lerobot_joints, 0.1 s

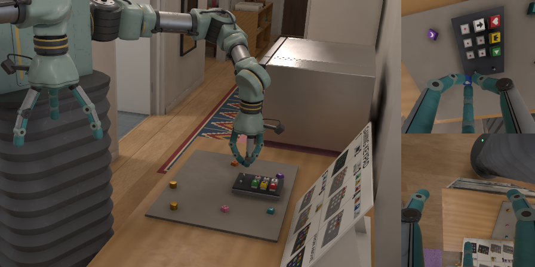R joints 109 39 -89 130 -106 111 146, 353 -144 320, 0 0 -100, 0 100 0, 142, tips 0 -82 147, 71 41 147, -71 41 147. L joints 77 72 -99 106 -125 84 -35, 409 427 77, 0 0 -100, 68 -73 0, 14, tips 0 16 146, 12 -7 147, -13 -7 146. Torso joints 502. Base. Camera 1136 -648 690, -59 71 -38, 76 65 4
{"right_j1.pos": 108.6, "right_j2.pos": 39.0, "right_j3.pos": -88.6, "right_j4.pos": 130.1, "right_j5.pos": -106.4, "right_j6.pos": 110.5, "right_j7.pos": 145.6, "right_grip.pos": 100, "right_thumb_x.pos": 0.0, "right_thumb_y.pos": -81.8, "right_thumb_z.pos": 146.7, "right_index_x.pos": 70.7, "right_index_y.pos": 40.7, "right_index_z.pos": 146.7, "right_middle_x.pos": -70.8, "right_middle_y.pos": 40.7, "right_middle_z.pos": 146.7, "left_j1.pos": 77.0, "left_j2.pos": 72.0, "left_j3.pos": -98.6, "left_j4.pos": 105.9, "left_j5.pos": -124.5, "left_j6.pos": 84.4, "left_j7.pos": -35.4, "left_grip.pos": 10, "left_thumb_x.pos": 0.0, "left_thumb_y.pos": 16.2, "left_thumb_z.pos": 146.3, "left_index_x.pos": 12.2, "left_index_y.pos": -7.5, "left_index_z.pos": 146.5, "left_middle_x.pos": -13.2, "left_middle_y.pos": -7.1, "left_middle_z.pos": 146.3, "t1.pos": 501.9, "forward.pos": 0.0, "left.pos": 0.0, "turn_left.pos": 0.0}

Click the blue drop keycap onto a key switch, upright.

{"right_j1.pos": 108.6, "right_j2.pos": 39.0, "right_j3.pos": -88.6, "right_j4.pos": 130.1, "right_j5.pos": -106.4, "right_j6.pos": 110.5, "right_j7.pos": 145.6, "right_grip.pos": 100, "right_thumb_x.pos": 0.0, "right_thumb_y.pos": -81.8, "right_thumb_z.pos": 146.7, "right_index_x.pos": 70.7, "right_index_y.pos": 40.7, "right_index_z.pos": 146.8, "right_middle_x.pos": -70.7, "right_middle_y.pos": 40.7, "right_middle_z.pos": 146.8, "left_j1.pos": 76.6, "left_j2.pos": 64.9, "left_j3.pos": -95.8, "left_j4.pos": 95.1, "left_j5.pos": -122.8, "left_j6.pos": 86.4, "left_j7.pos": -25.4, "left_grip.pos": 0, "left_thumb_x.pos": 0.0, "left_thumb_y.pos": 13.3, "left_thumb_z.pos": 145.8, "left_index_x.pos": 8.8, "left_index_y.pos": -4.6, "left_index_z.pos": 144.6, "left_middle_x.pos": -10.0, "left_middle_y.pos": -4.7, "left_middle_z.pos": 144.6, "t1.pos": 501.9, "forward.pos": 0.1, "left.pos": 0.2, "turn_left.pos": 0.0}
